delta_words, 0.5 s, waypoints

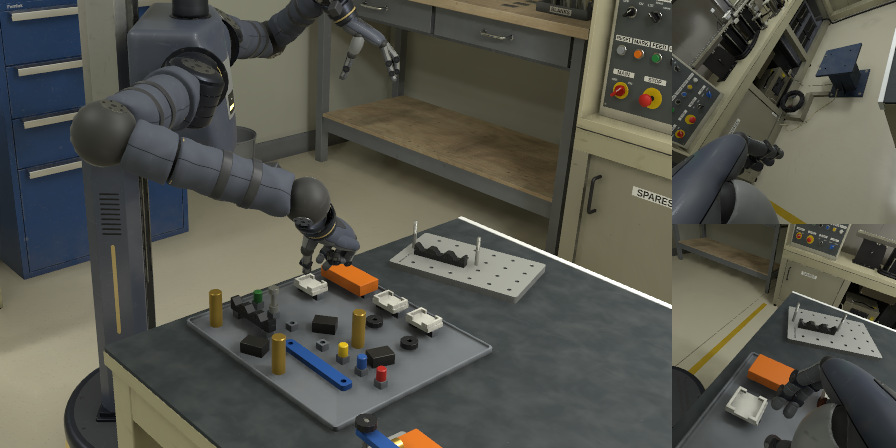R -12 703 1414, -25 93 28, 72 -1 70, 23, tips 15 27 124, 24 66 126, 6 65 125, -10 40 66, -22 39 59. L 93 546 2090, 0 100 0, -100 0 -3, 96, tips 15 12 123, 21 -106 124, 4 -106 125, -12 -107 122, -28 -104 102. Base. Camera 802, 1 41 91, 100 -3 0

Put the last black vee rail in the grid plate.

R left 88 down 15 near 68 tipaway 3 cw 3 tipleft 4 close 1t500500500i500500500m500500500r500500500l501500499 L right 0 tipaway 0 B500500500
